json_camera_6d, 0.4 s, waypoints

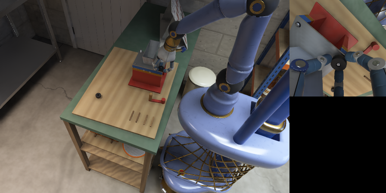R 82 -149 1097, -21 50 84, -12 84 -53, 28, tips 0 -21 147, 23 10 147, -16 12 146. Base. Camera 938, 6 -61 -79
{"arm": {"position": [0.082, -0.149, 1.097], "rotation": [0.971, 0.209, 0.116, -0.117, 0.839, -0.532], "gripper": 0.028, "thumb": [0.000, -0.021, 0.147], "index": [0.023, 0.010, 0.147], "middle": [-0.016, 0.012, 0.146]}, "base": [0.000, 0.000, 0.000]}

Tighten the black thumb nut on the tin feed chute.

{"arm": {"position": [0.084, -0.164, 1.078], "rotation": [0.970, 0.212, 0.115, -0.120, 0.839, -0.532], "gripper": 0.046, "thumb": [0.000, -0.031, 0.146], "index": [0.029, 0.015, 0.146], "middle": [-0.025, 0.015, 0.146]}, "base": [0.000, 0.000, 0.000]}
